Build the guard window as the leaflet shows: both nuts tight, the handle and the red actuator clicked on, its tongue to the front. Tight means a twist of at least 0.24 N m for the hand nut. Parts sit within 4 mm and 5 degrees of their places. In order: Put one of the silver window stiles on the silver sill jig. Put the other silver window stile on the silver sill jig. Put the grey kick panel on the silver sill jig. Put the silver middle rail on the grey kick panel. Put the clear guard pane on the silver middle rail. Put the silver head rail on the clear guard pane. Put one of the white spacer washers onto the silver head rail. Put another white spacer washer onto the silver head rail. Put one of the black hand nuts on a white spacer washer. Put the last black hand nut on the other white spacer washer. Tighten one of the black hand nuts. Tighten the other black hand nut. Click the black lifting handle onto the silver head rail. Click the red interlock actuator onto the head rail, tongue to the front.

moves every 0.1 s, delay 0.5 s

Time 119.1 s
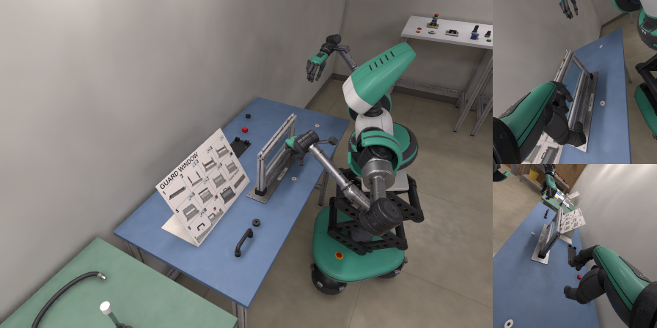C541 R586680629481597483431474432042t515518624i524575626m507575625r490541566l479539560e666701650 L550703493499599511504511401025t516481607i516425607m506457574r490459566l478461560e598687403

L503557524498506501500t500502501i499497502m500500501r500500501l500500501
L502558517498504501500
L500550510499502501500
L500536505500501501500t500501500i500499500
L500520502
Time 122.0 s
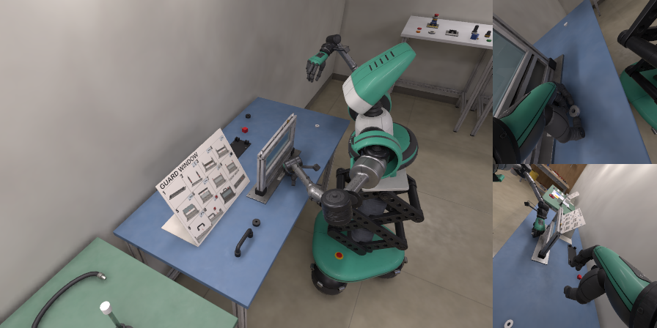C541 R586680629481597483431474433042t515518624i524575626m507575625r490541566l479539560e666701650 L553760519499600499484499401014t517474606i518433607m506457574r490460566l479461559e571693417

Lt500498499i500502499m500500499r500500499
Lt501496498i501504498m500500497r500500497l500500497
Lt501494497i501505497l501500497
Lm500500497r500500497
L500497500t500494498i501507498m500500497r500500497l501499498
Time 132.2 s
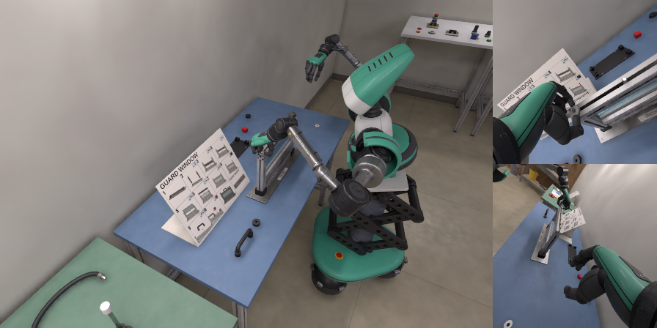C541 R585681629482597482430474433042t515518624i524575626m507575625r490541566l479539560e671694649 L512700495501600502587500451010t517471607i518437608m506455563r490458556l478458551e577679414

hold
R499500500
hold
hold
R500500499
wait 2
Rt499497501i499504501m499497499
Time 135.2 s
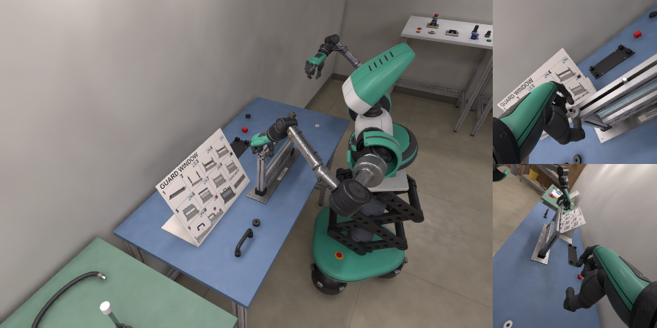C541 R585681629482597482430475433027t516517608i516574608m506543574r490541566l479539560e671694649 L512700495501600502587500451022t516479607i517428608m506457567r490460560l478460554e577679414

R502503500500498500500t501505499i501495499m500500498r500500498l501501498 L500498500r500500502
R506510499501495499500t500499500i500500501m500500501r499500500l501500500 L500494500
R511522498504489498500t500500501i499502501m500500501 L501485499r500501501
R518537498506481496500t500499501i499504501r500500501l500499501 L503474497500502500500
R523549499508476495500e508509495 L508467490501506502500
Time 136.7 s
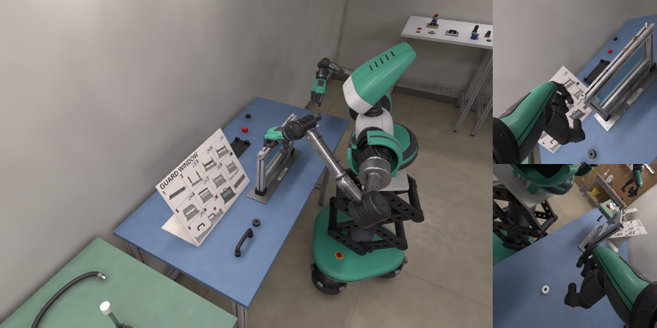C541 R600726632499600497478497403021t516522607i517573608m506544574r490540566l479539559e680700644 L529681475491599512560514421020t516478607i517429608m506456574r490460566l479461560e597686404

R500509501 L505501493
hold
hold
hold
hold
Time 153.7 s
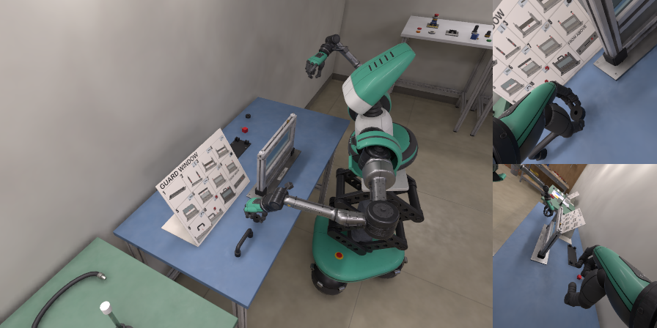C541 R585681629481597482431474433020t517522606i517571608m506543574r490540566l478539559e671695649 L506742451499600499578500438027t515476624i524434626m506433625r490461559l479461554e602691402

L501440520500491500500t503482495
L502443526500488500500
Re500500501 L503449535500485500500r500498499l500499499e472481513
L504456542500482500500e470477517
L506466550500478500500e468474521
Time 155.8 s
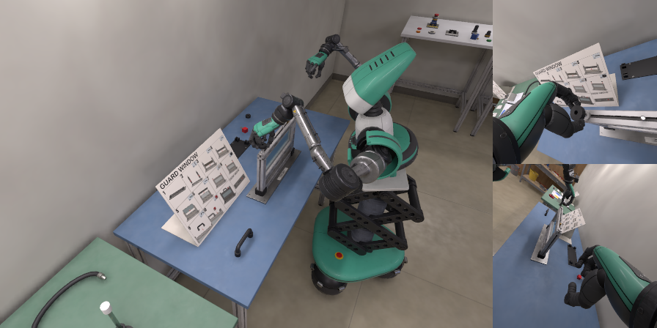C541 R585681629481597482431474433020t517522606i517571608m506543574r490540566l478539559e671695649 L513687495500600499600500502027t516476624i524435625m506434625r490457556l478458550e570670422

L500506500
L500506500
hold
hold
hold
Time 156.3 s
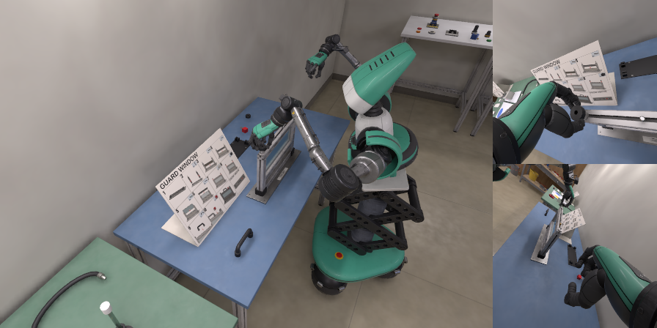C541 R585681629481597482431474433020t517522606i517571608m506543574r490540566l478539559e671695649 L513690496501600500600499502027t516476624i524435625m506434625r490457556l478458550e570671422

Rt500498504i500504506m500500504 Lt501482495
Rt501490514i501514515m499504522
Rt501478517i504527516m498527543
Rt499472513i506529509m500552545
Rt500476504m501552528
Rt499487499i504507500m502534508
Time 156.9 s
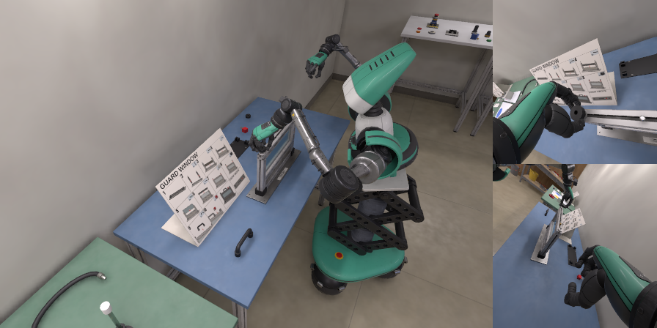C541 R585681629481597482431474433020t517522607i517572609m506543575r490540566l478539559e671695649 L512691496501600500600499502027t516476624i524435625m506434625r490457556l478458550e570672422

Rt498494498i502501500m501518500
Ri501500500
hold
Rt499509501i500495500m500494499 Lt501490498i499505499m500504499
Rt500515502i500490501m500489500 Lt500499500i500501500m500501500
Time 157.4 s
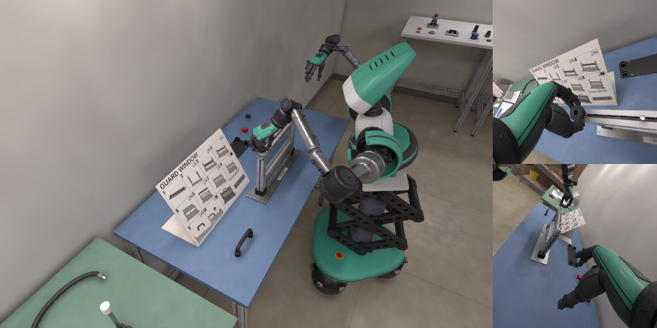C541 R585681629481597482431474433096t517490624i523606624m506597626r490540566l478539559e671695649 L512691496501600500600499502027t516476624i524435625m506434625r490457556l478458550e570672422

Rt500516501i500490500m500489500 Lt500501500i500499500m500499500
Rt500513500m500488500 Lt500501500i500498500m500498500
Rt500511500i500494499m500488500 Lt500501500i500498500m500498500
Ri500490500m500488500 Lt500502500i500497500m500497500
Rt500507500i500489500m500489500 Lt500507500i500492500m500492500r500501502l500501501
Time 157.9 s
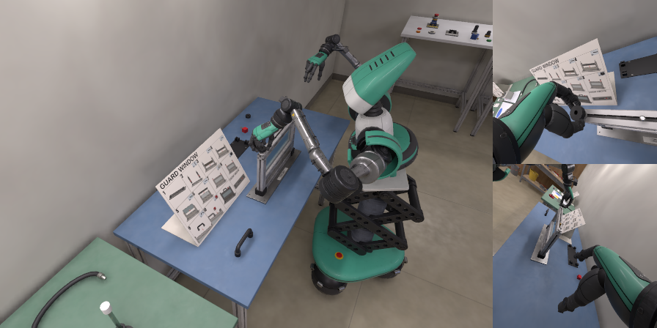C541 R585681629481597482431474433088t515496624i523598627m506599625r490540566l478539559e671695649 L512691496501600500600499502028t516476624i524434626m507434625r490457556l478458550e570672422

Rt500504500i500490500m500495500 Lt500505500m500493500r500502506l501502505
Rt500503500i500496500m500496500 Lt500503500r500501505l500502504
Rt500499500i501500500m500499500 Lr500501503l501501506
Rt500504499i500498499m500496499r500500499 Lr500502504
Rt500499500i500499500m500499500r499500500 Ll501500504
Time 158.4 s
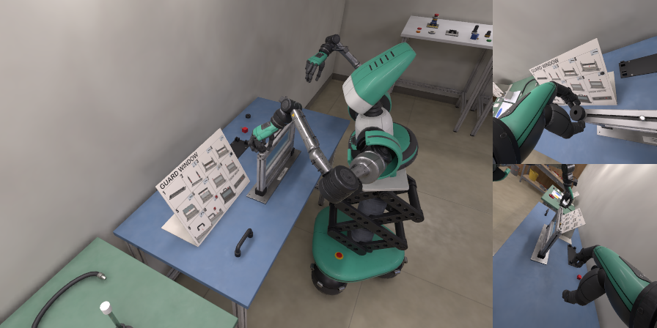C541 R585681629481597482431474433055t515512625i523583626m506581625r490540566l478539559e671695649 L512692496501600500600499502036t515480625i524429626m507429625r490457556l478458551e570672422

R497501501500501500500t500504500i500497500m500498500 L501497500r500501503l500500502
R490503503501503499500t500500501i500499500m500501500r500500501 L501493500r500500502
R478506507501506499500t500501500m500501500 L503486497500503500500
R463511511502509498500i500501500 L506480492500508501500r500499501
R452515514502512497500i500501500 L512478485501515503500
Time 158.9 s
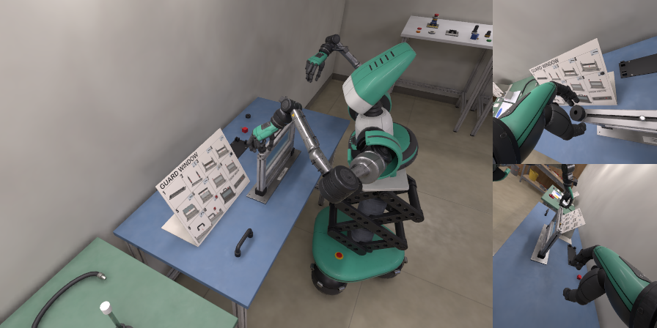C541 R585681629481597482431474433046t515516624i524578625m506576625r490540565l478539559e671695649 L512692496501600500600499502044t515483625i524424626m507424625r490461564l479460558e570672422

R447517516503514497500 L519483476501523505500
R446518517503516497500 L524488470502529506500
R446519518503516497500 L527492467502532507500
R445520518503516497500 L527494467503532507500
R445522519503516497500 L526496467504532506500
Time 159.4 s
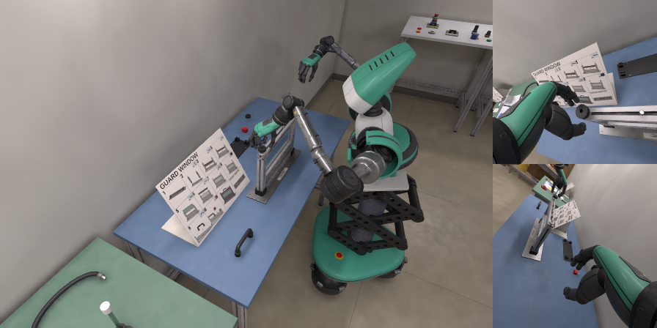C541 R572685634482597486423477441046t515516624i524577625m506577625r490540566l478539559e665690651 L515684493500600500600500491044t515483625i524424626m507424625r490460566l478460559e573672419

R446523519502517497500e464487499 L525497467504533505500
R447525519502517497500e463486498 L525498466505533504500e535522488
R448526519502517497500e461487495 L525499466506532504500e528521493
R449529519502516496500e458490493 L524501467506531503500
R450531518502516496500 L520501472505527502500
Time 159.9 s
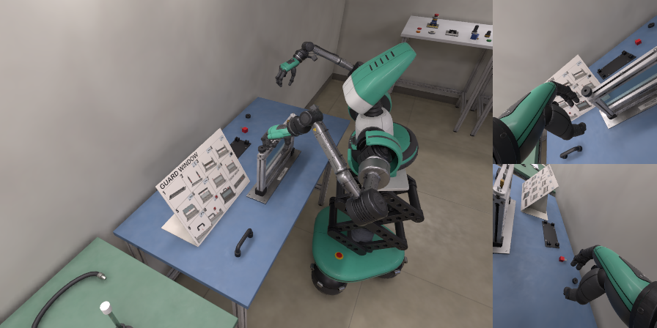C541 R544694643487599494408485463046t515516624i524578625m506577625r490540566l478539559e649683654 L527680477489599507581513442044t515483625i524424626m507424625r490460566l478460559e594684404

R453535517502516497500 L515502480504520501500
R457540515501515497500 L509503488502512500500
R462545514501514497500
R468548512501512498500 L501500499500502499500
R475551509501509499500e471514487 L500500500
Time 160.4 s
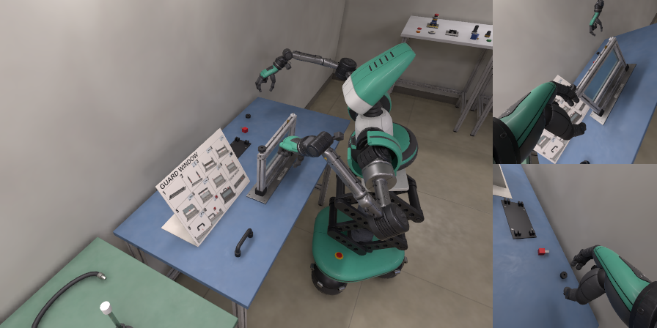C541 R519708652494600498401493490046t515516624i524578625m506577625r490540566l478539559e628677651 L539680462489597521539524411044t515483625i524424626m507424625r490460566l478460559e609693401

R483546505500506499500e479514489
R491534503501504500500e487509493
R497520502e495506498
R499508501
R501504500500500500500
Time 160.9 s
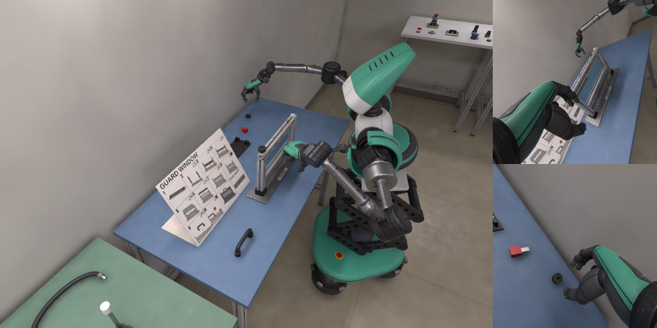C541 R501731659499600499401499511046t515516624i524578625m506577625r490540566l478539559e608681644 L542681459491597525528526408044t515483625i524424626m507424625r490460566l478460559e610694401

hold
hold
R500504500
R500509500
R500517500
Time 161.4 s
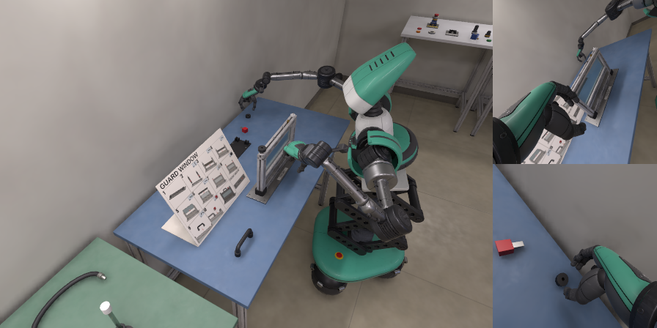C541 R498741660499600500401499515046t515516624i524578625m506577625r490540566l478539559e605685642 L542681459491597524528526408044t515483625i524424626m507424625r490460566l478460559e610694401

R500522500500501500500
R500523500
R500519500
R500512500
R500507499
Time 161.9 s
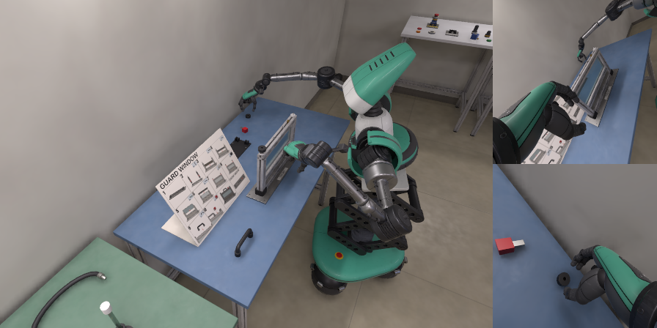C541 R498745660499600500401500515046t515516624i524578625m506577625r490540566l478539559e604686642 L542681459491597525528526408044t515483625i524424626m507424625r490460566l478460559e610694401

hold
hold
hold
Rt500503500i500497500m500497500
Rt500505500i500495500m500495500
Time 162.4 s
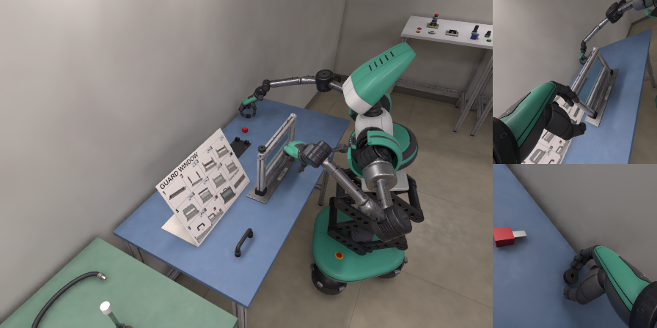C541 R498753660500600500401500515046t515516624i524578625m506577625r490540566l478539559e604690641 L542681459491597524528526408044t515483625i524424626m507424625r490460566l478460559e610694401

hold
Rt500504500i500495500m500495500
Rt500504500i500495500m500495500
Rt500504500i500495500m500495500
Rt500504500i500495500m500495500
Rt500504500i500495500m500495500
Rt500503500i500499500m500499500
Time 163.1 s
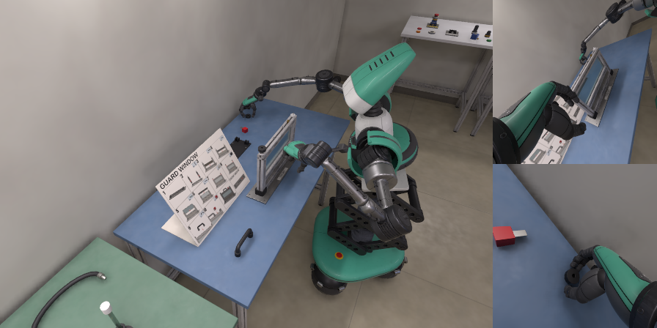C541 R498753659500600500401500515037t515520624i524573625m506573625r490540566l478539559e604690641 L542681459491597525528526408044t515483625i524424626m507424625r490460566l478460559e610694401

Rt500510498i499497499m500497499r500500498l501500499
Rt501517495i499494498m500494497r500500497l501500497
Rt501518495i499492498m500493497
Rt501518495i499490497m500490496r500500497
R500497500t501517496r500500497l501500498
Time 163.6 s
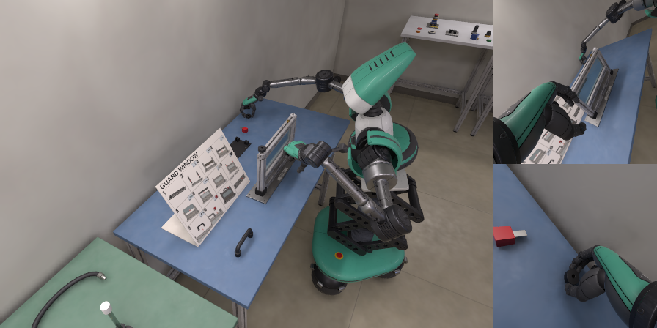C541 R498753659500600500401500515029t515523625i524567626m506567626r490540566l478539559e604690641 L542681459491597525528526408044t515483625i524424626m507424625r490460566l478460559e610694401

R500492500l501501498
R501479500i499491498r500500497l500500498
R501467499500499500500t502518495m499491497r500500497l500500498
R502453497e506480503
R504445494500498500500r500501497l500501498e507477503
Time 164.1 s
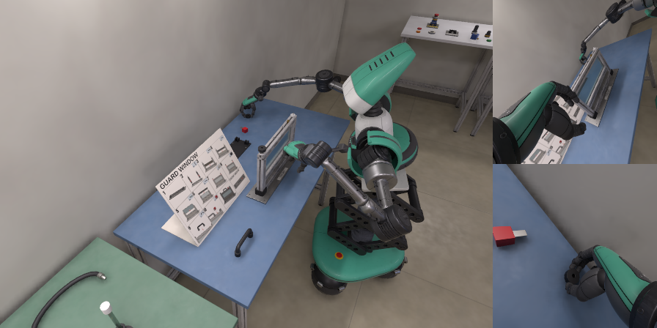C541 R498753659500600500401500515027t515525624i524567625m506567625r490540562l479539556e604690641 L542681459491597525528526408044t515483625i524424626m507424625r490460566l478460559e610694401

R506439491500496500500e508477503
R508439487499494500500e509478502
R511442482499493499500r499501499l500501499e510478501
R514443476500491499500
R518447469500489500500
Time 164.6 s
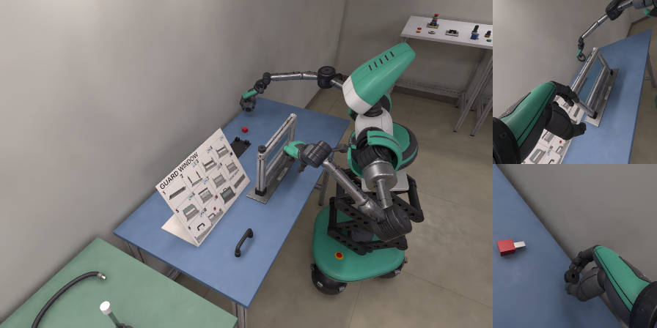C541 R499736658499600500401499514026t515525624i524567625m506567625r491540558l479540553e606682642 L542681459491597524528526408044t515483625i524424626m507424625r490460566l478460559e610694401

R521452465500487500500r500502499
R524458461500485499500
R526463457499483499500
R528469452499482499500e514491503
R529474450499481500500e513492503
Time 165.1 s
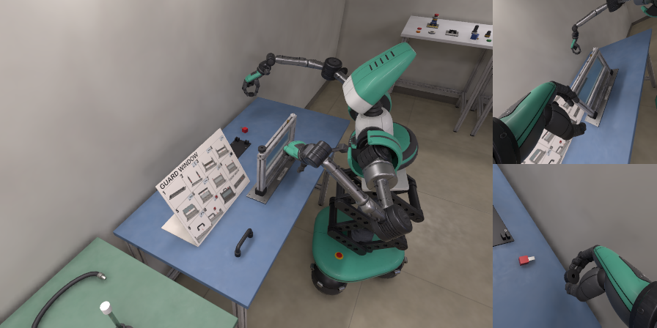C541 R505706648499600500400499500026t515525624i524567625m506567625r490541557l478541551e612672644 L542681459491597525528526408044t515483625i524424626m507424625r490460566l478460559e610693401

R531480448500480499500e512496503
R531483447499479499500e508497502
R532488446499479499500e508498502
R532491445499479500500e505498501
R533495445499479499500e502498500
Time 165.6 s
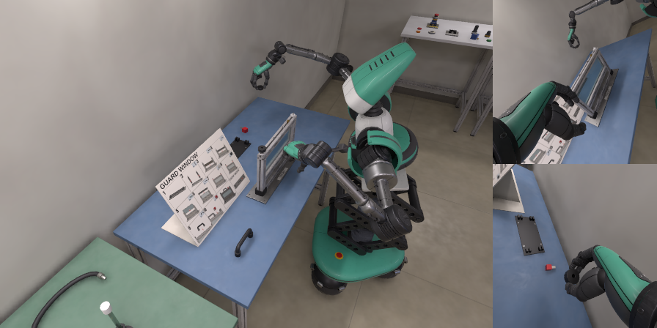C541 R518689626499600500404499472026t515525624i524567625m506567625r490543556l478541551e620668646 L542681459491597524528526408044t515483625i524424626m507424625r490460566l478460559e610694401

R533496444499479499500e499498499
R532499444499479499500e497497498
R532503445499479500500e494498497
R530506449499480500500e493499497
R527508455499482499500e492499497
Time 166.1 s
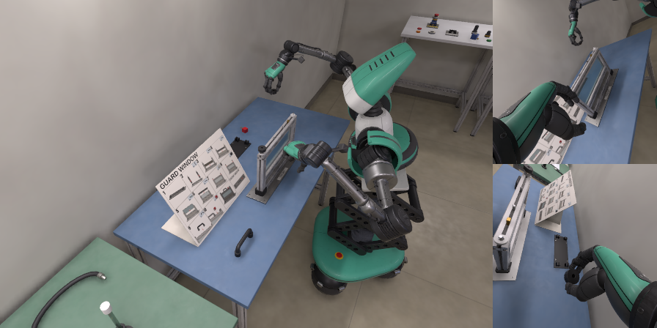C541 R535683599499600501420500440026t515525624i524567625m506567625r490543556l478541551e624667647 L542681459491597524528526408044t515483625i524424626m507424625r490460566l478460559e610694401

R519508467499487499500
R512507479499492499500
R505505490
hold
hold
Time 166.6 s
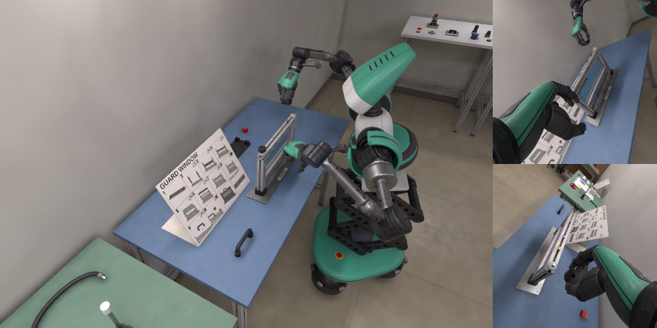C541 R550685574499600501445500416026t515525624i524567625m506567625r490543556l478541551e621665646 L542681459491597525528526408044t515483625i524424626m507424625r490460566l478460559e610694401

R500499500
hold
R500501500
R500505500499500500500
R500507500498500500500
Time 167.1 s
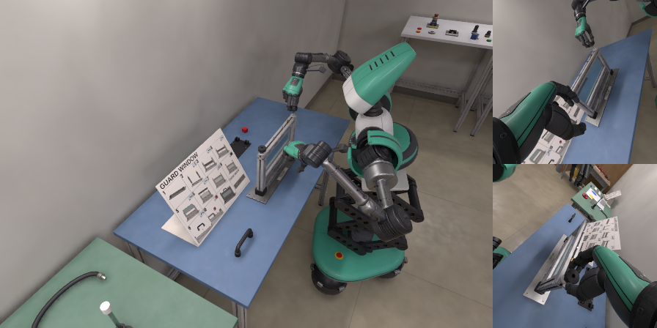C541 R553687568500600500451500413026t515525624i524567625m506567625r490543556l478541551e620665645 L542681459491597524528526408044t515483625i524424626m507424625r490460566l478460559e610693401

R500507500
R500506500
R500506500
R500505500
hold
hold
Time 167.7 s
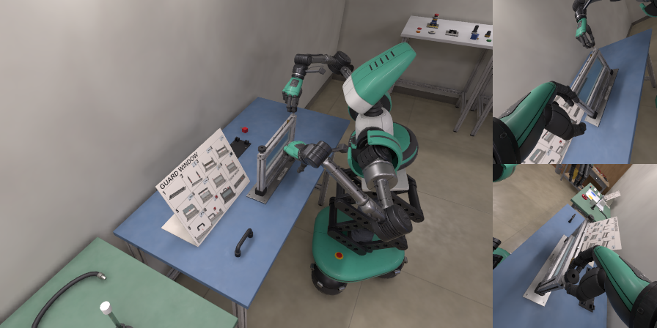C541 R553689568500600498451498413026t515525624i524567625m506567625r490543556l478541551e620667646 L542681459491597525528526408044t515483625i524424626m507424625r490460566l478460559e610693401

hold
Rt500509498i499495499m500496499
Rt500499500i500499500m500499500
R501500500i500501500m500501500
Rt500499500i500502500m500502500
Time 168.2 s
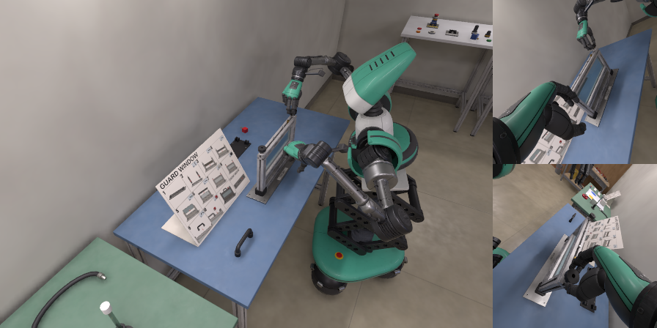C541 R553691568500600498451498413027t515525624i524567625m506567625r490543556l478541551e620668646 L542681459491597525528526408044t515483625i524424626m507424625r490460566l478460559e610693401

Rt500499500i500503500m500502500
Rt500497500i500503500m500503500
Rt500493500i500507500m500507500r500498504l500500502
Rt500495500r500499503l500499503
Ri500504500r500498507l501498506
hold
R500497500r500500504l500500503
R500492500r500500502l500500502
R503486504r500500502l500500502
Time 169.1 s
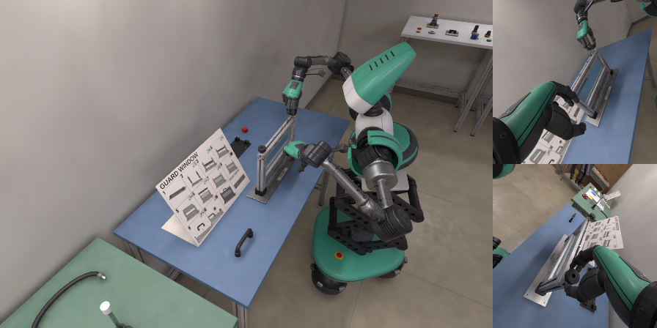C541 R553691568500600498451498413039t515519624i524574626m506573626r490542558l478541552e620668646 L542681459491597525528526408044t515483625i524424626m507424625r490460566l478460559e610693401

R507479513499502501500
R514478526498504502500
R521483540496505503500r500499501e540513515
R526490550495506503500e550520516
R529494554495507503500e553525513
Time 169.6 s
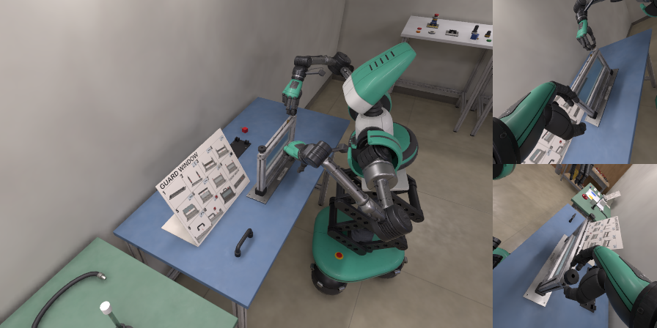C541 R553689568500600498451498413044t515517624i524576626m506576626r490541564l478540558e620667646 L542681459491597524528526408044t515483625i524424626m507424625r490460566l478460559e610693401

R529497555495508503500
R529498555496507503500
R529499555496507503500
R529499555496507504500
R529500554496508504500
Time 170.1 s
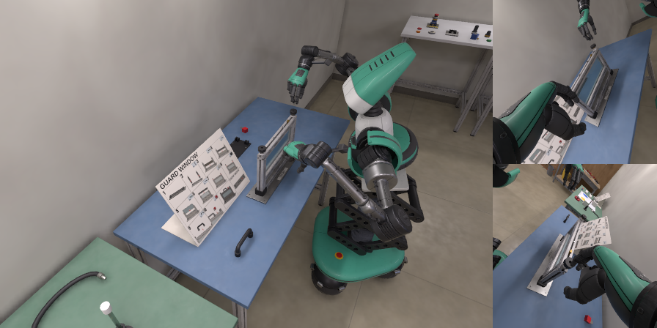C541 R562681585495600493445491417044t515517624i524576626m506576626r490540566l479539559e640674652 L542681459491597525528526408044t515483625i524424626m507424625r490460566l478460559e610694401

R528499553496507504500
R524500544497506503500
R517500532498504502500
R509500518499502500500
R503500508
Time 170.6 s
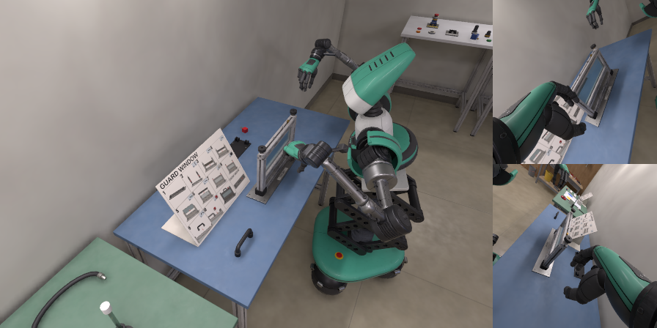C541 R576680613486598485436480426044t515517624i524576626m506576626r490540566l479539559e664689652 L542681459491597525528526408044t515483625i524424626m507424625r490460566l478460559e610694401

hold
hold
hold
R500499500 L501499500
R501495500500501501500e502495499 L501495500e504493499
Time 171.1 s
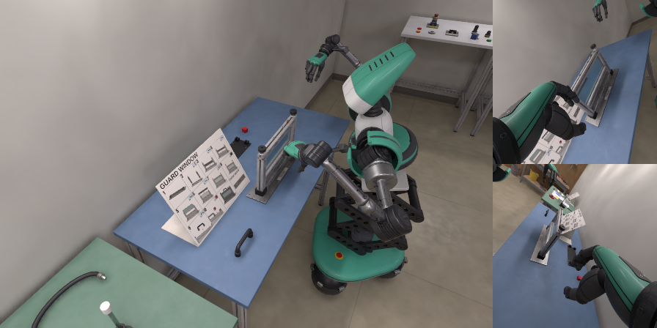C541 R585680629481596482431474433044t515517624i524576626m506576626r490540566l479539559e672694649 L542681459491597525528526408044t515483625i524424626m507424625r490460566l478460559e610694401

R502487499e507484498 L502488499e508481498
R503479499 L503479499500500501500
R503475499e507468499 L503474499e508469498
R501476500500500500500e510463497 L501475500e510463498
R499473500e512458497 L499473501e512459497
R500476500e509464498 L501476500e509465498
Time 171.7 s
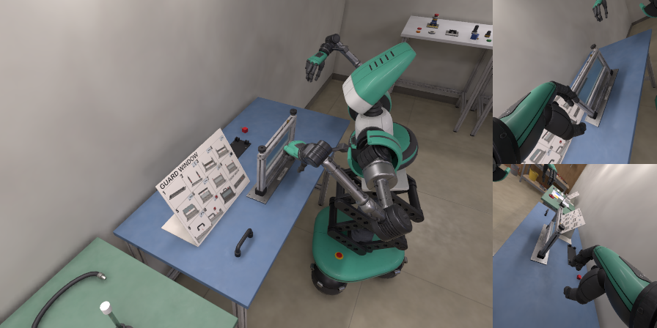C541 R585678629480596482431473433044t515517624i524576626m506576626r490540566l479539559e673691649 L542678459491597525528526408044t515483625i524424626m507424625r490460566l478460559e611691401

R501475500e507466499 L501475499e507467498
R500476500e506467499 L500476500e506468498
R499477500e506468499 L499477500e505469498
R499478500e505469499 L499477500e505469499
R499477500e504469499 L499477500e504469499
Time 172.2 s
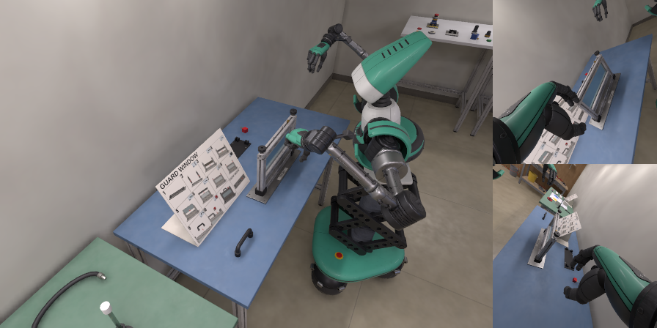C541 R586665629480596482431473433044t515517624i524576626m506576626r490540566l479539559e677674648 L543665459491596525528526408044t515483625i524424626m507424625r490460566l478460559e614674399

R500477500e503470499 L499477500e504470499
R499478500e503470499 L499478500e503471499
R499481501500500500500e504471499 L499481500e504471499
R498487501500500499500e505473498 L498487501e506473499
Re504482499 L498494501499499499500e504483500
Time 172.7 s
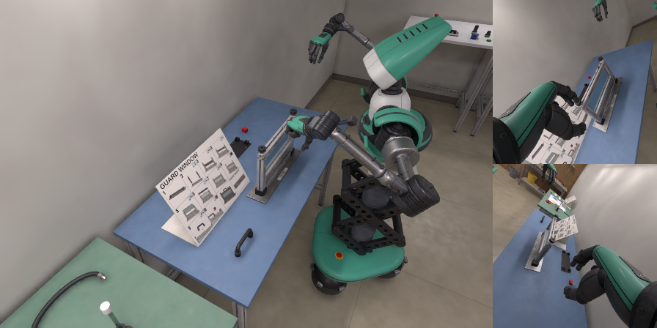C541 R586653629480596482431473433044t515517624i524576626m506576626r490540566l479539559e679658648 L543653458491596525528526408044t515483625i524424626m507424625r490460566l478460559e617658399

hold
L500500500500500500500
hold
hold
hold
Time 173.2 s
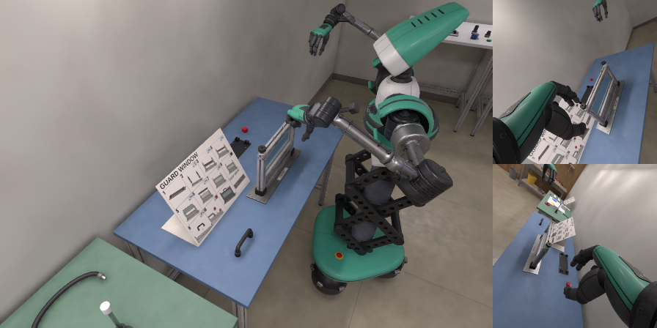C541 R585645629481597482431474433044t515517624i524576626m506576626r490540566l479539559e681644647 L542645459491597524529526408044t515483625i524424626m507424625r490460566l478460559e619644398

R498495493500497500500 L502491501500497500500
R494492484501494500500 L502483503499493500500
R487489468502487499500 L503474507499486499500
R481488455502481498500 L504470510498478498500
R476490446502475498500 L502473511497471498500
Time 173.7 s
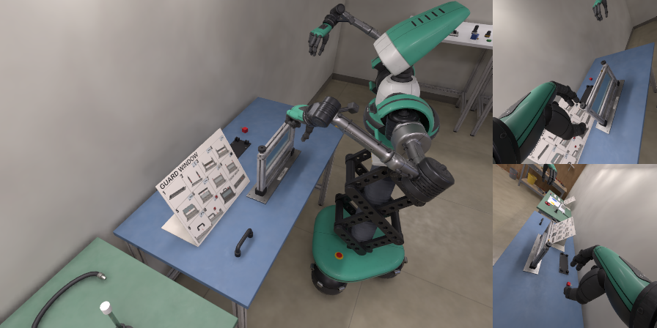C541 R585645629481597482431474433044t515517624i524576626m506576626r490540566l479539559e681645647 L542646459491597524529526408044t515483625i524424626m507424625r490460566l478460559e619644398

R475493443503472498500 L499481512497467498500
R475496442504470498500 L496488511498466498500
R475498443504469499500e424498485 L494492510498466498500
R476501447504467500500e430495478 L491496509498467497500
R477503452504467500500 L490498509498466497500
